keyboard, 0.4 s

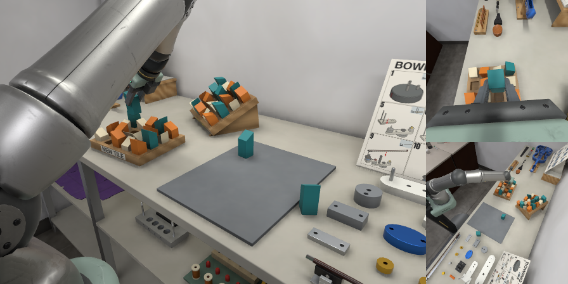R -266 256 929, -52 76 39, 60 0 80, 31. Base. Camera 406, -2 41 91, 100 4 0

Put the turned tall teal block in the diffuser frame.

> a12 f5 w9 i2 j3 x3
